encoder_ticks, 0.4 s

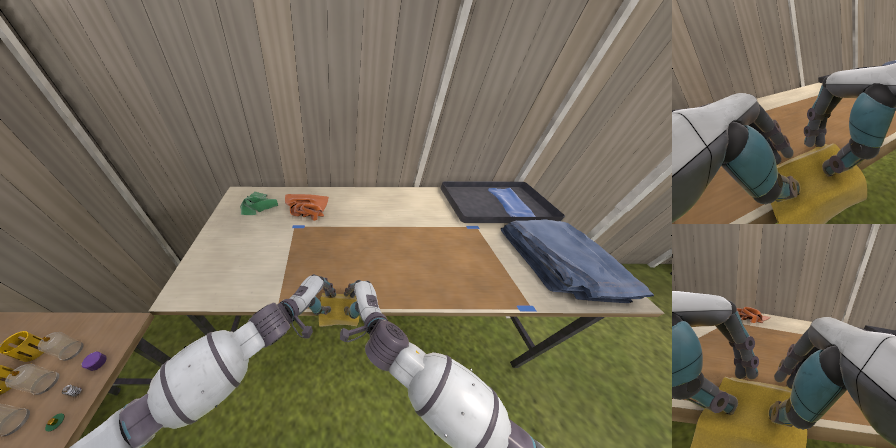R joints 8 33 -43 119 -26 -48 84, 529 -47 838, 44 36 -82, 90 -19 39, 30, tips 20 17 153, 30 68 155, 6 69 155. L joints 14 39 -43 116 5 -29 56, 531 22 838, 26 -50 -83, -90 19 -40, 30, tips 20 -18 153, 30 -68 155, 6 -68 154. Torso joints 563. Base. Head 0 42. Camera 118 0 1551, 74 0 -67, 0 -100 0
2136,2426,1563,3407,1747,1499,3005,30,20,17,153,30,68,155,6,69,155,2203,2489,1558,3362,2100,1717,2686,30,20,-18,153,30,-68,155,6,-68,154,563,0,0,2048,2047,2525

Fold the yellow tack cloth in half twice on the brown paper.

2212,2449,1552,3424,1971,1396,2951,35,16,12,153,30,68,155,6,69,155,2311,2516,1494,3372,2262,1574,2686,34,18,-14,153,30,-68,155,6,-69,155,563,0,0,2048,2047,2524
